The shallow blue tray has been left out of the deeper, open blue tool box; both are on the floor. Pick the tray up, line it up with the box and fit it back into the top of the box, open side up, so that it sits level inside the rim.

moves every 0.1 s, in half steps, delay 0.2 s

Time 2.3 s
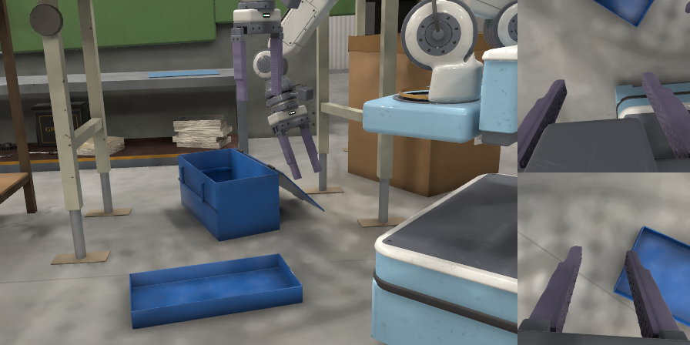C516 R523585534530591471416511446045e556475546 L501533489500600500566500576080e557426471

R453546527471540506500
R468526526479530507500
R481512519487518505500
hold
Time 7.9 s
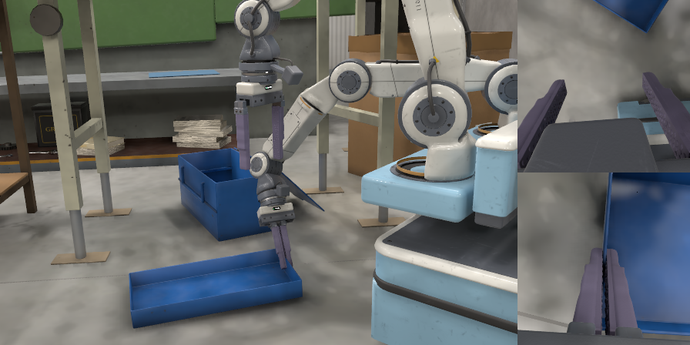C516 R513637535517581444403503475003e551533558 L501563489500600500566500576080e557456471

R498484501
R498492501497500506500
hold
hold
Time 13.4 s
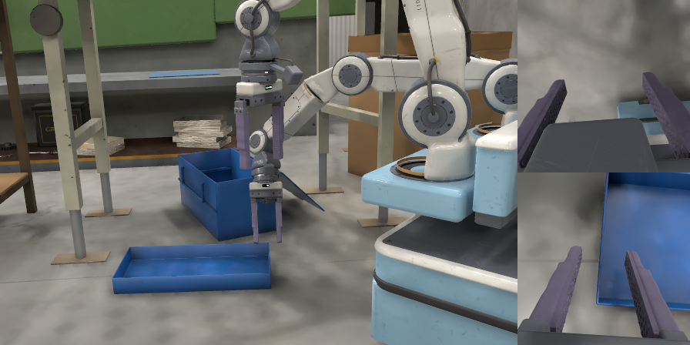C516 R502631556501585447400500498045e555532567 L501563489500600500566500576080e557456471

R500538482500500500489
R500548482
R501550484500500500496
R500546491
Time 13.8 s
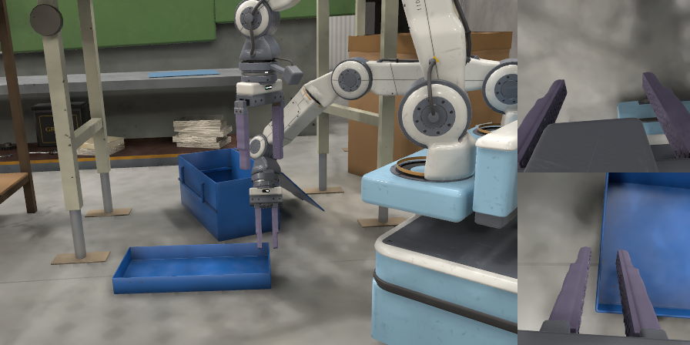C516 R502635554501585447400500498026e554534567 L501563489500600500566500576080e557456471

R500534496
R499520498
hold
hold
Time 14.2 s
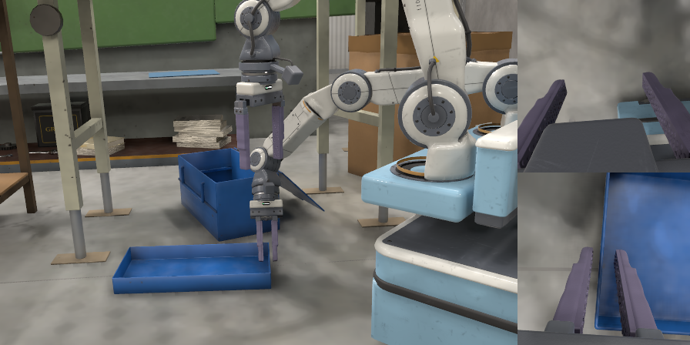C516 R502642552501585447400500498022e554541566 L501563489500600500566500576080e557456471

R500500500500500500478
hold
hold
hold
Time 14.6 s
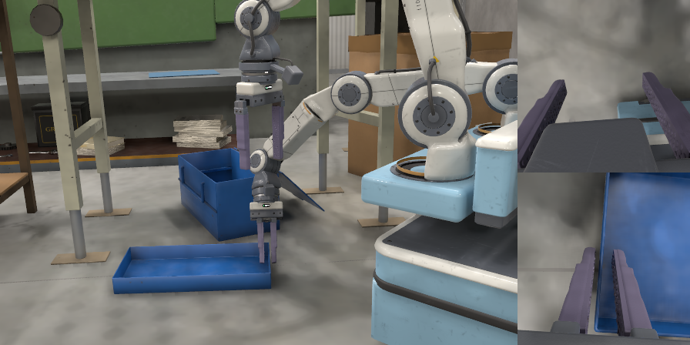C516 R502643552501585447400500498004e554542566 L501563489500600500566500576080e557456471

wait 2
R500494500
R500488500
R500474500
R498458501
R496450502
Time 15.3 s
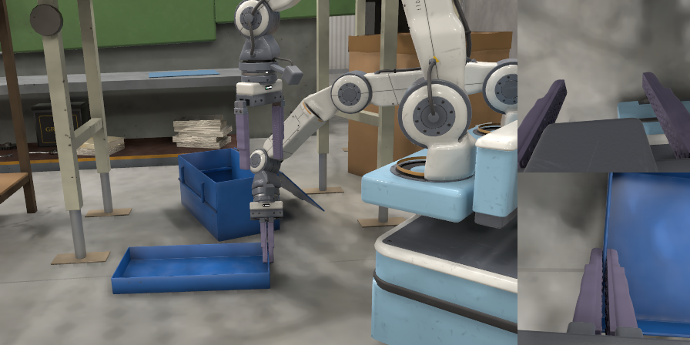C516 R502642552501585447400500498003e554542566 L501563489500600500566500576080e557456471

R496454502
R496464502
hold
R496490502499500507500
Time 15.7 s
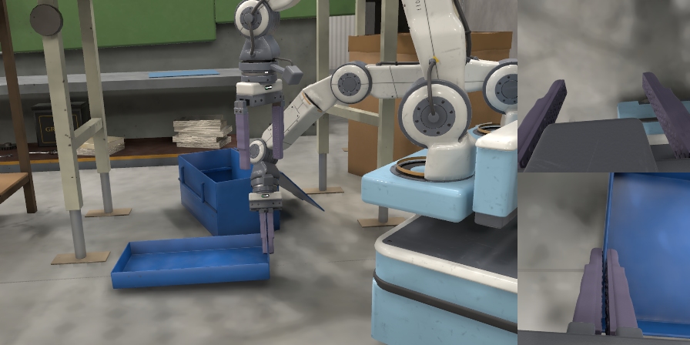C516 R502635552503585447400502498003e554535565 L501563489500600500566500576080e557456471

hold
hold
hold
R496488502498502505500
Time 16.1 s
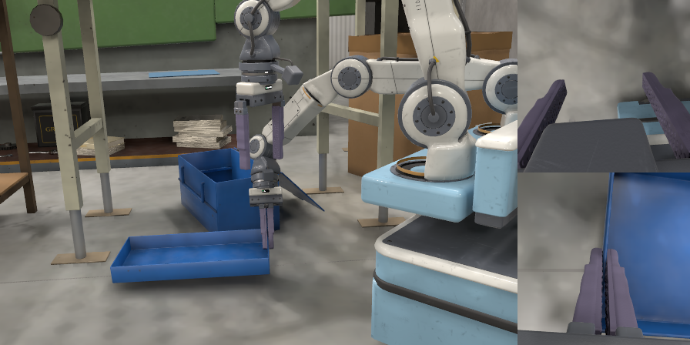C516 R502633552502585447400501498003e554533565 L501563489500600500566500576080e557456471

R494476505497504506500
R489452513497510508500
R486430521497514508500
R485400528500518509500
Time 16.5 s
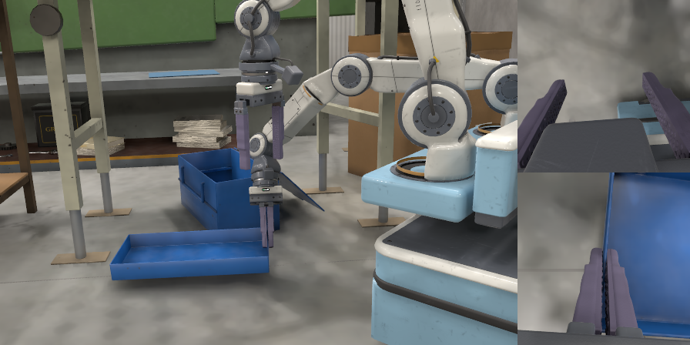C516 R502632552501585447400501499003e554531566 L501563489500600500566500576080e557456471

R488380533500522509500
R487366540500526509500
R486362548501532506500
R486370559499538503500
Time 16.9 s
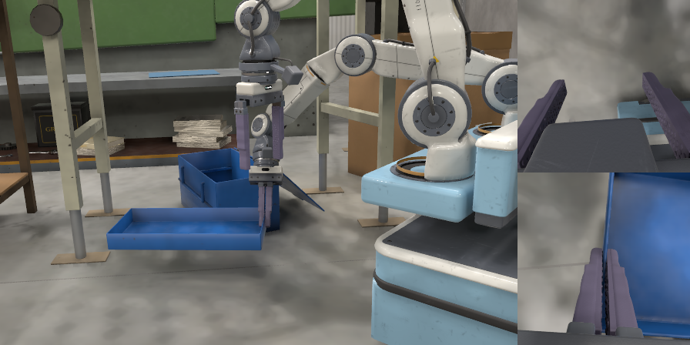C516 R500618556494585447400498509003e557518567 L501563489500600500566500576080e557456471

R484382574498548501500
R482406591497556499500
R479428608499562498500
R481456620499564498500
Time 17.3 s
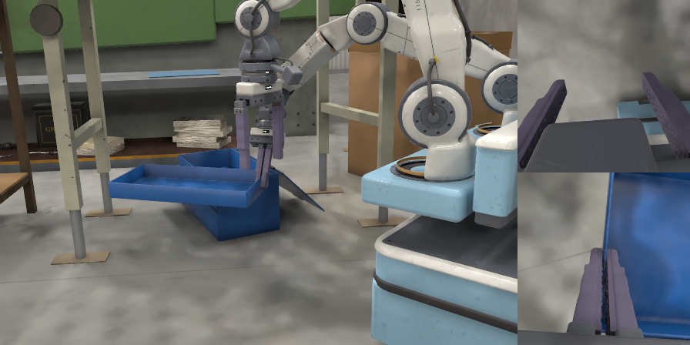C516 R498596566482585450405498531003e564502570 L501563489500600500566500576080e557456471

R483474628501564497500
R484488630503564496500
R484494625504562495500
R486498611504554495500
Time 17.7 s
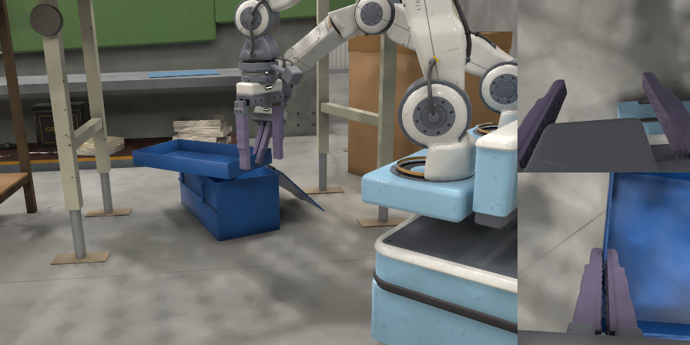C516 R495587585468585459423502563003e570499576 L501563489500600500566500576080e557456471

R491500595504546498500
R494500571504532498500
R495502547502522499500
R497500524
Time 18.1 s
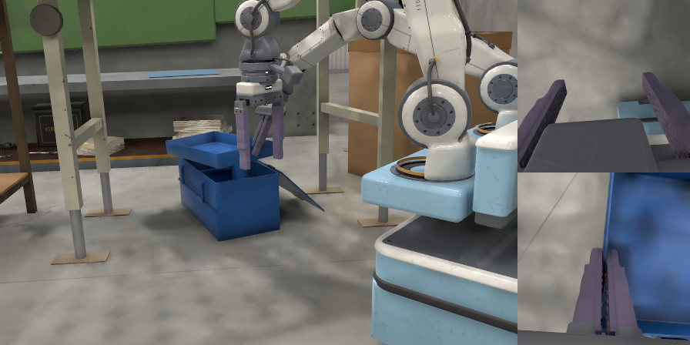C516 R493587602461587470445505584003e572502581 L501563489500600500566500576080e557456471

R497500513
R498498505506502503500
R499498503508500503500
hold
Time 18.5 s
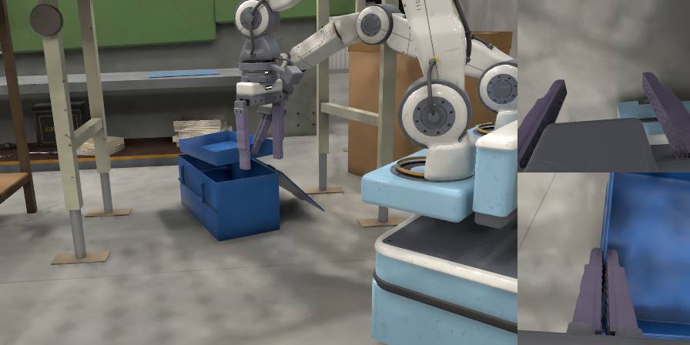C516 R493587609460588474457507590003e572505583 L501563489500600500566500576080e557456471

hold
R498496501505500502500
hold
hold
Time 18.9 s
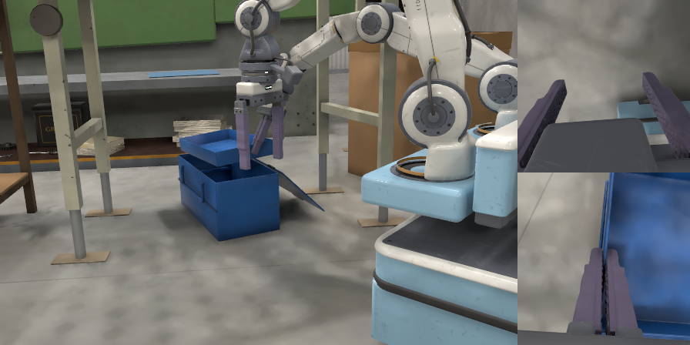C516 R493588610460588475457505590003e572504583 L501563489500600500566500576080e557456471

hold
hold
R497498504
R496496505
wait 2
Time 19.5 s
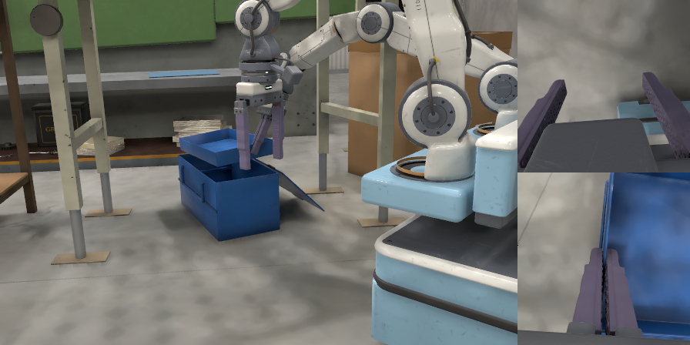C516 R493588609460589476457505590003e572504583 L501563489500600500566500576080e557456471

hold
R498504501
R498510501
R500518500503500501500
R501520502
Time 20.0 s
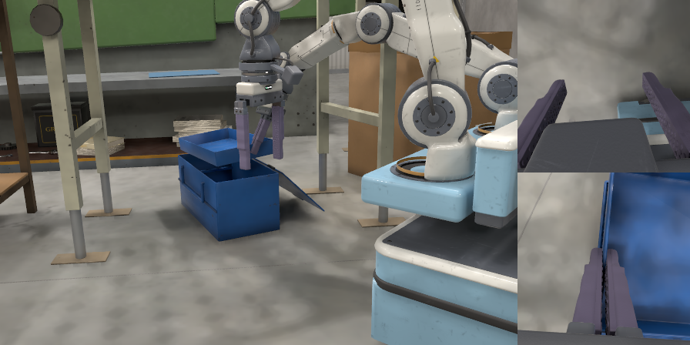C516 R493587610460589476457505590003e572504583 L501563489500600500566500576080e557456471

R497518504
R491512505
R489512506
R490514503
